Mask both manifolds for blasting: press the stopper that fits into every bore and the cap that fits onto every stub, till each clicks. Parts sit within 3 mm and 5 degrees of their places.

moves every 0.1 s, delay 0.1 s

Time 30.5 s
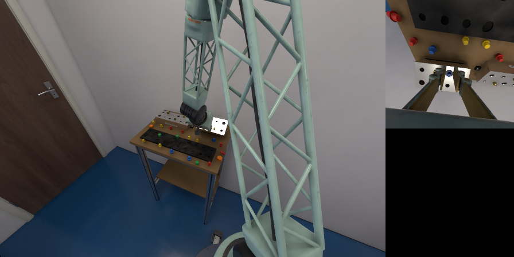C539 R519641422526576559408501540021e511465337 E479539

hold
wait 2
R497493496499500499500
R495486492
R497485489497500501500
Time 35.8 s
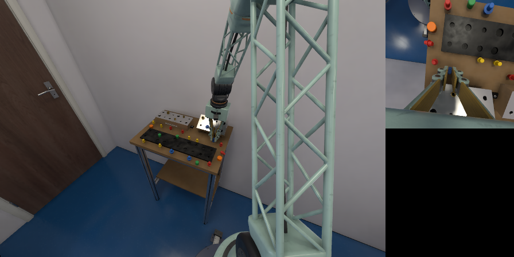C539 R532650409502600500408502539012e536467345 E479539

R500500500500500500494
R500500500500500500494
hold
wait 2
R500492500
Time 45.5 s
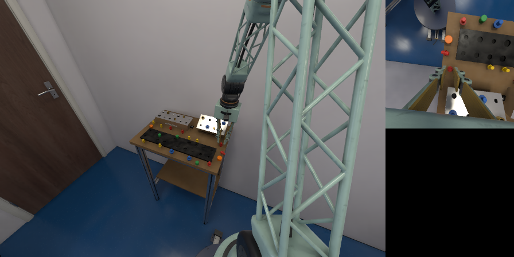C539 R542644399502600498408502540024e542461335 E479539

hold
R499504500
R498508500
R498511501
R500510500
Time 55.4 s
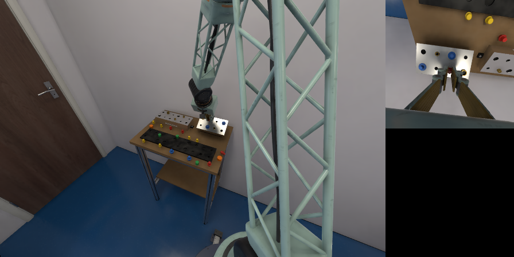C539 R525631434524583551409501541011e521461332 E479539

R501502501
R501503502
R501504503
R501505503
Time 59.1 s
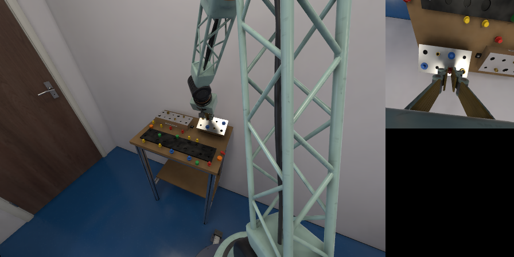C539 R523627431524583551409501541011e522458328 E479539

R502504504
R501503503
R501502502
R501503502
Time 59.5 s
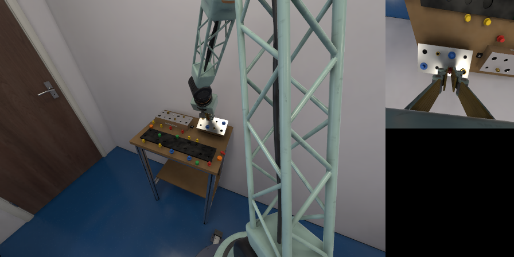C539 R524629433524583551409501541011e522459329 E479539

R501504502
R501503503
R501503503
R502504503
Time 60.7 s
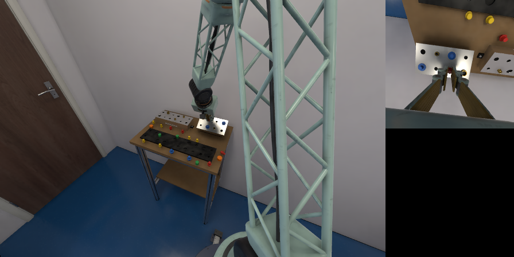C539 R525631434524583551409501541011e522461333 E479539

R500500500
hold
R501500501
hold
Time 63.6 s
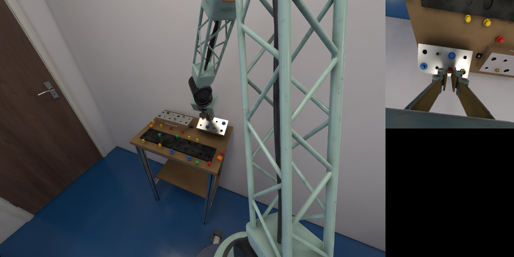C539 R524628432524583551408501540011e522459329 E479539

R500501502
R501503502
R501503502
R501504502
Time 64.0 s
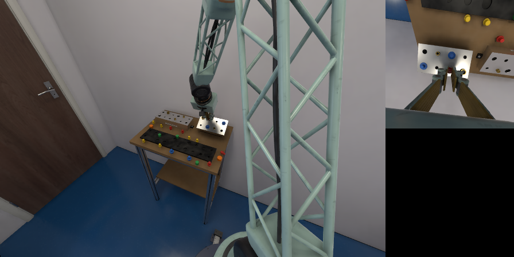C539 R524629433524584548409502541011e522460330 E479539

R501504503
R501504503
R501502502
hold
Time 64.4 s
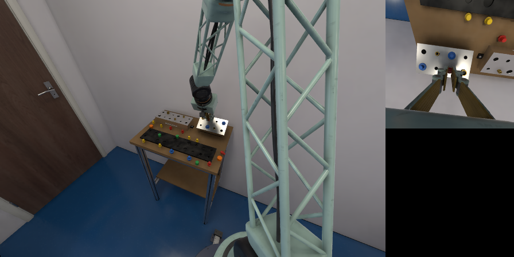C539 R524631434524584548409502541011e522461332 E479539

R500501501
hold
R501501501
R501501502
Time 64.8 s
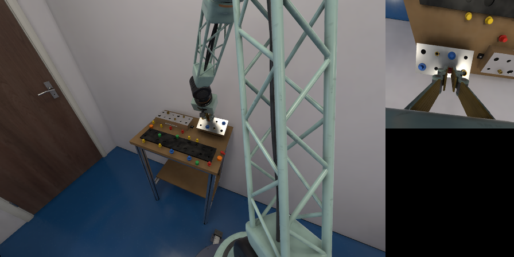C539 R525631434524584549409502541011e522461332 E479539

R501501502
R500500500
hold
hold
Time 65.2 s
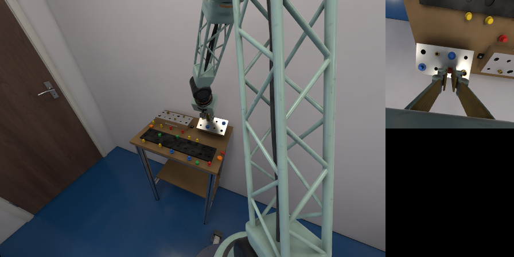C539 R525631434524584549409502541011e522461332 E479539

hold
hold
hold
R500500500501500500500
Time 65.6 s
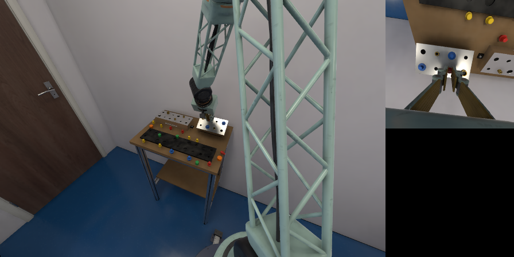C539 R525631434524585547409503541011e522461332 E479539

hold
hold
hold
hold
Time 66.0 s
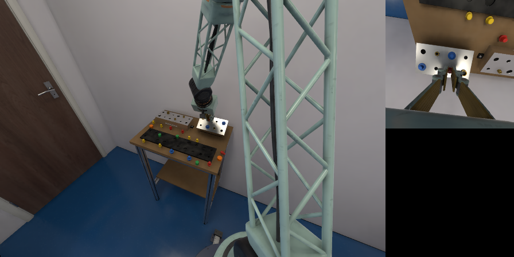C539 R525631434524584549409502541011e522461332 E479539

hold
R500500500
hold
hold
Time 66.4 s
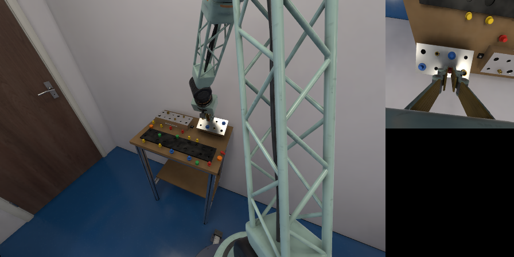C539 R525631434524584550409502541011e522461332 E479539

hold
R500500500500500500514
hold
hold
hold
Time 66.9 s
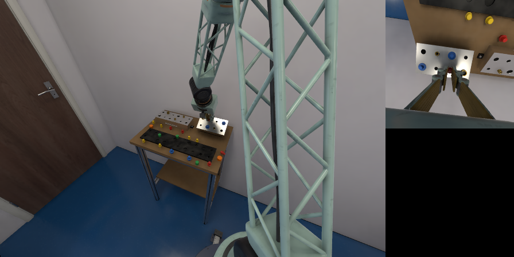C539 R525631434524584549409502541024e522461332 E479539

R500500500500500500487
hold
hold
hold
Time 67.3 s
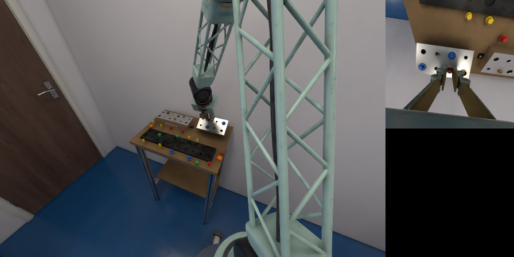C539 R525631434524584549409502541012e522461332 E479539

hold
R500500500500500500497
hold
R500500500500500500496
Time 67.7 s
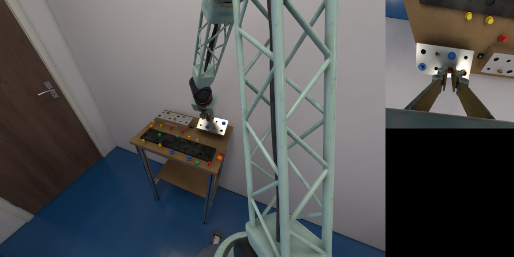C539 R525631434524584549409502541012e522461332 E479539

R500500500500500500508
hold
hold
hold
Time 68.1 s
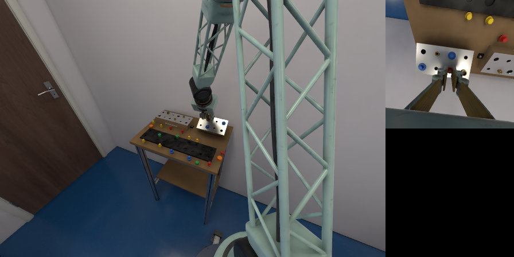C539 R525631434524584549409502541012e522461332 E479539

hold
R500498500499500500500
R499496499
R498495497499500500500
R498495497
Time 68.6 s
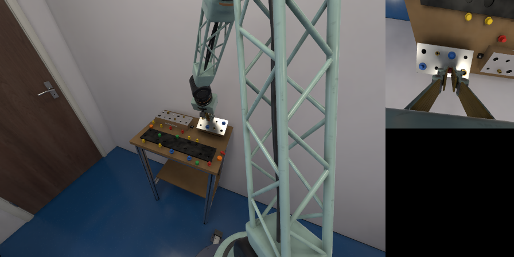C539 R524630434524584549409502541012e522460331 E479539

R499496498
R499498498
hold
R500500500
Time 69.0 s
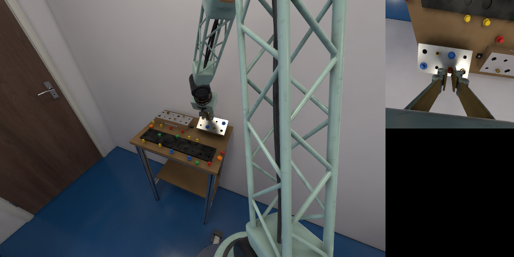C539 R524628433524584548409503541012e522459329 E479539

hold
hold
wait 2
R500500499501500500500
R501501500
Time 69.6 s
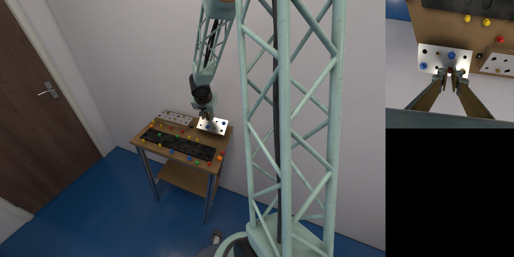C539 R524628433524584549409503541012e522459329 E479539

R501503501
R501504502
R501504502
R501503502
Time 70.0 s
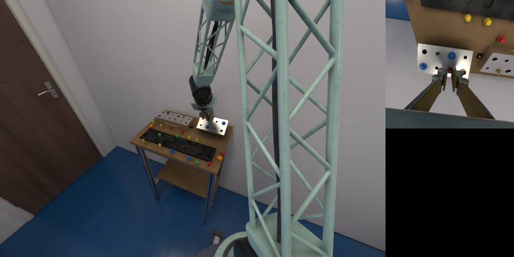C539 R524630433524584549409502541012e522460331 E479539

R501503502
R501502502
R500502501
R500502501
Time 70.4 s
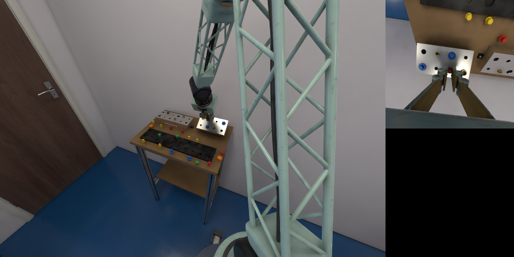C539 R525631434524584549409502541012e522461332 E479539

hold
R501501501
R501502502
hold
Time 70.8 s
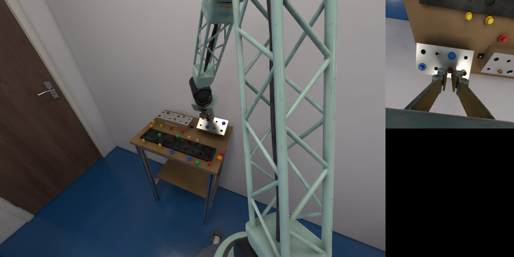C539 R525631434524584549409502541012e522461332 E479539

R500500500
hold
hold
hold
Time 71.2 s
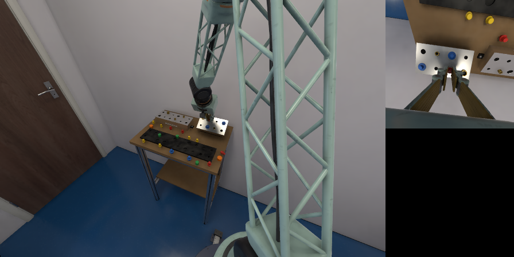C539 R525631435524584549409502541012e522461332 E479539

hold
hold
hold
R500499499
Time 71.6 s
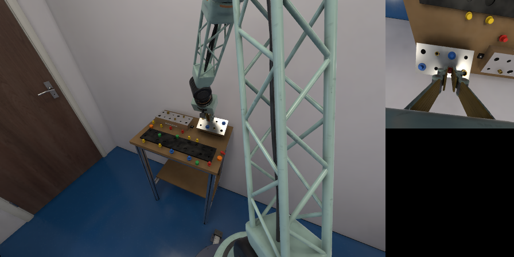C539 R525631434524584549409502541012e522461332 E479539

hold
hold
hold
hold
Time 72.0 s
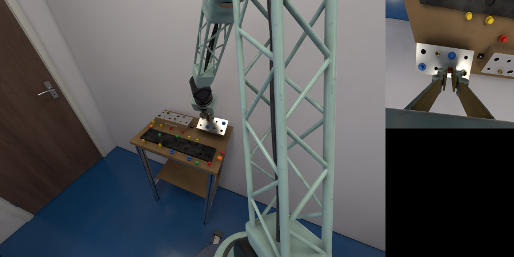C539 R525631434524584549409502541012e522461332 E479539

hold
R500500500
R500500500501500500500
hold
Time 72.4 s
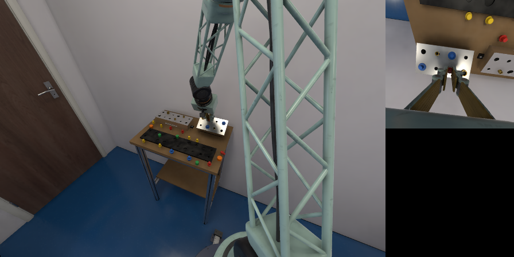C539 R525631435524584549409502541012e522461332 E479539

hold
R500500500501500500500
hold
R500500500500500500500
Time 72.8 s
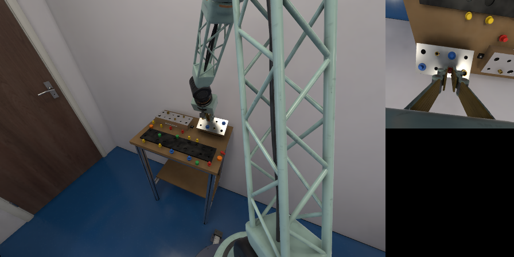C539 R525631435523582552409501540012e521461332 E479539

hold
R500500500502499500500
hold
hold
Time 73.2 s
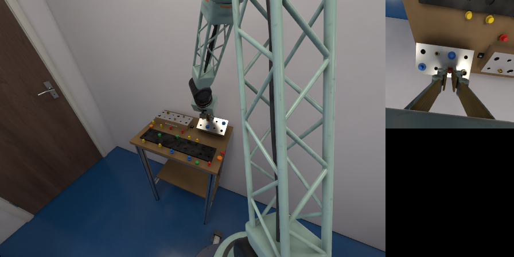C539 R525631435523581554408500539012e521461332 E479539

hold
hold
hold
R500500500498500500514
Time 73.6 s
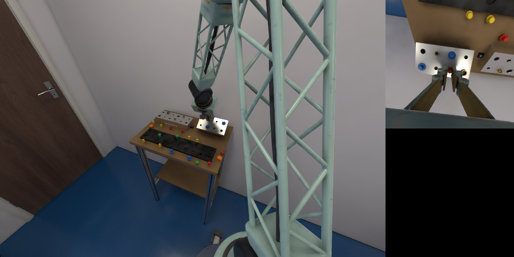C539 R525631435523581553408500539012e521461332 E479539

R500500500499501500509
hold
hold
hold
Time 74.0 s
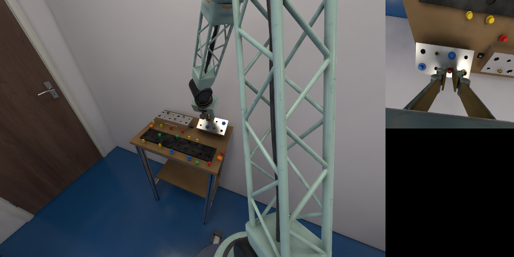C539 R525631434524582551408501540021e521461332 E479539

hold
hold
hold
R499495497498500500500
R497491494496501500500
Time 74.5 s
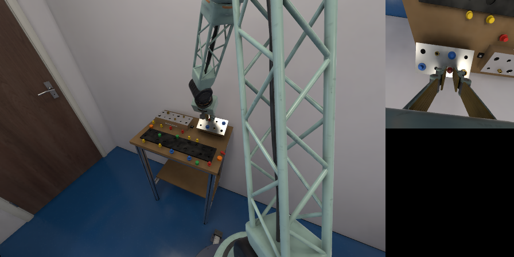C539 R525631434524583551408502540021e522460331 E479539

R496489492497501501500
R493495490495500502500
R492500486493500503500
R489503485492500503500
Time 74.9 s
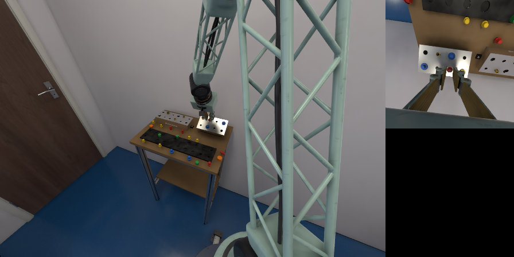C539 R522627430523586546409502541021e522458327 E479539

R488507484491500504500
R488510485490500505500
R488512485489499505505
R487512483489499505500
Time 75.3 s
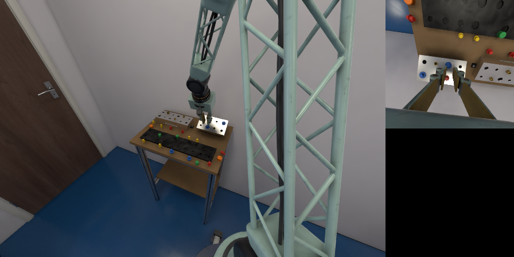C539 R517630423518592534409503540021e522458327 E479539

R485512482488500505500
R484513480487500506497
R481516477485500507500
R481516477485500508500
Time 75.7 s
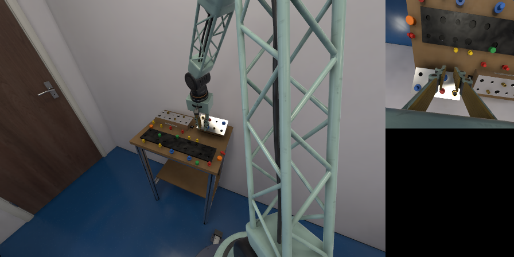C539 R511635415511598518408504540026e521460331 E479539

R484516480486500507500
R490514485489499506500
R494513492493499505500
R498511496496500503500
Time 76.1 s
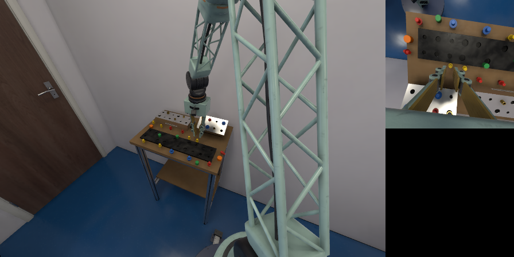C539 R505642408504600501408503538023e521464338 E479539

hold
hold
hold
hold
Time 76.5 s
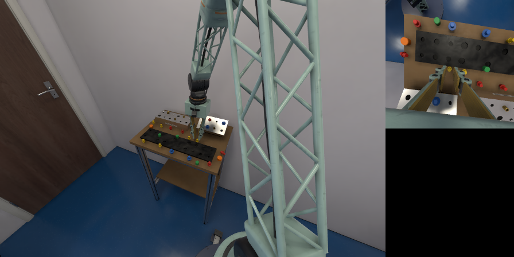C539 R505644407502600499408502539023e521465340 E479539

R501505500
R501508500
R501510500
R500510499500501500500
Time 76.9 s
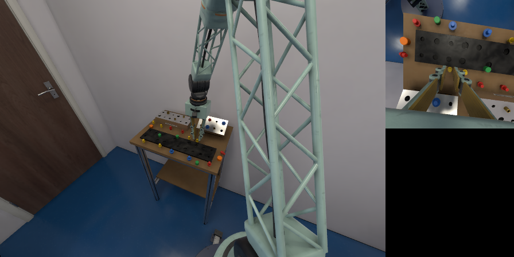C539 R505646407502600499408502539023e521467342 E479539

R500509499
R500506500
R500503500
hold
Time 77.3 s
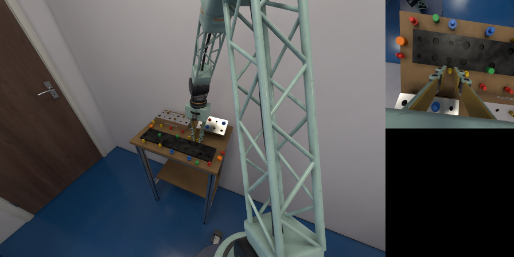C539 R505650407502600499408502539023e520468344 E479539

hold
R500500500500500500487
hold
hold
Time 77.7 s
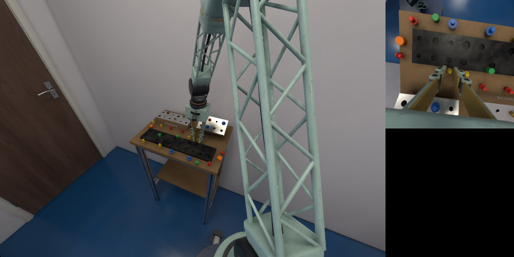C539 R505650407502600499408502539016e520468344 E479539

hold
hold
hold
R500493500501500500500
R501486501502500499500
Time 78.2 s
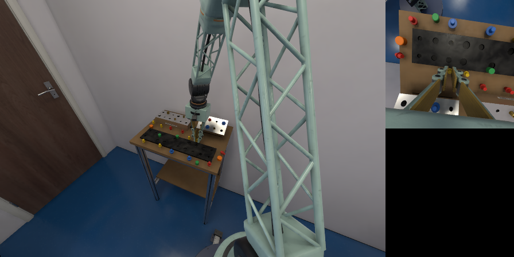C539 R505649407502600499408502540012e520467343 E479539

R507480503505500498500
R514479508508500497500
R521479512511500495500
R525483516512500494500
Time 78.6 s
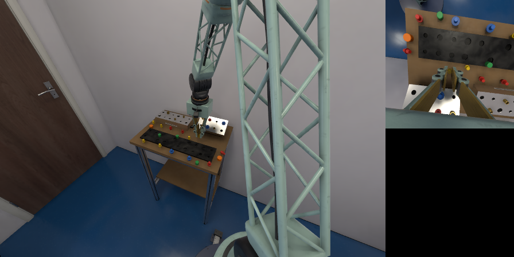C539 R511640410506599510408501540012e523461334 E479539

R524484516512500494500
R523484515512500494500
R520485513511500494500
R519487513510500494500
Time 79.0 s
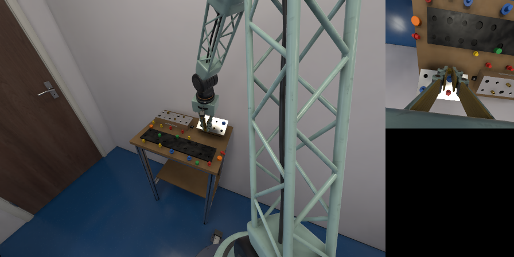C539 R521633417512596527408501540012e526457327 E479539

R518487512510500494500
R517488511509500494500
R517488511509500495500
R516487511509501495500
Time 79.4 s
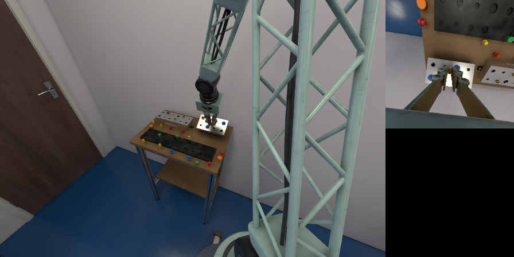C539 R528628422518590539408502539012e528455323 E479539

R515490510509501495500
R513495511508500496500
R511501511507500496500
R507506508506500497500
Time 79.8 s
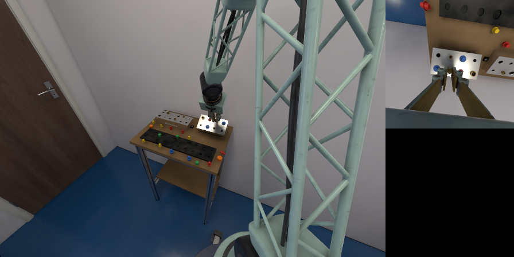C539 R534626426523584549408502540012e528455323 E479539

R502507505504500498500
R500504503
hold
hold
